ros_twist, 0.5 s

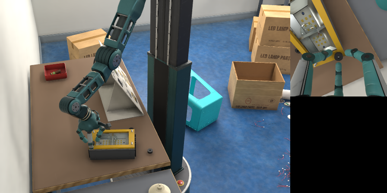R 470 136 98, 0 1 -100, 100 -5 0, 40, tips 0 -28 152, 25 14 152, -24 14 152. Base. Camera 988 1107 1117, -53 -62 -58, -76 65 0

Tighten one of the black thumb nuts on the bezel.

twist: {linear: {x: 0.000, y: -0.001, z: -0.001}, angular: {x: -0.01, y: 0.00, z: 2.13}}
gripper: {position: 0.040}
thumb: {thumb_x: 0.000, thumb_y: 0.000, thumb_z: 0.000}
index: {index_x: 0.000, index_y: 0.000, index_z: 0.000}
middle: {middle_x: 0.000, middle_y: 0.000, middle_z: 0.000}
cmd_vel: {linear: {x: 0.000, y: 0.000}, angular: {z: 0.000}}
